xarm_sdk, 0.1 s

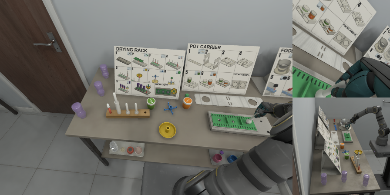R 426 -349 113, 2 2 -100, 94 -35 1, 0, tips 13 31 104, 13 49 105, 6 38 53. Base. Head 5 50. Camera 16 165 680, 64 6 -77, 9 -100 0
arm.set_servo_cartesian([425.7, -349.4, 112.9, 179.3, -1.5, 69.6])
arm.set_gripper_position(0)
arm.move_thumb(13.0, 31.0, 103.9)
arm.move_index(13.4, 48.6, 104.6)
arm.move_middle(5.5, 38.0, 53.0)
base.move(0.0, 0.0, 0.0)
head.move(5.0, 50.0)

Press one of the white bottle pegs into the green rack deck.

arm.set_servo_cartesian([426.4, -349.4, 108.2, 179.3, -1.4, 69.6])
arm.move_thumb(16.9, 60.1, 88.5)
arm.move_index(19.3, 21.3, 89.0)
arm.move_middle(5.5, 38.0, 52.8)
base.move(0.2, 0.1, 0.0)
head.move(5.0, 50.1)
